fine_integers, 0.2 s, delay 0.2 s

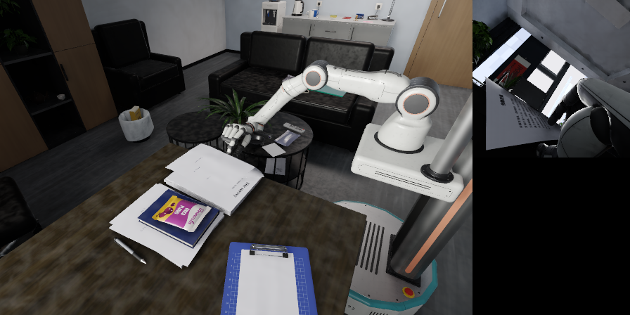R 661 260 760, -2 88 -47, -2 47 88, 23, tips 22 36 177, 22 98 178, 9 62 106, -14 57 94, -30 56 84. Camera 173 1021 1416, 42 -68 -60, -86 -51 -1
66075,25978,76025,445,-26815,-16135,2272,2164,3555,17668,2151,9754,17818,917,6160,10555,-1386,5686,9390,-3007,5559,8450

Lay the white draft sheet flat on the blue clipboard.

65790,26377,76047,465,-26793,-16126,2115,2160,3810,17669,2138,9476,17815,825,6222,10536,-1397,5760,9304,-3010,5560,8444
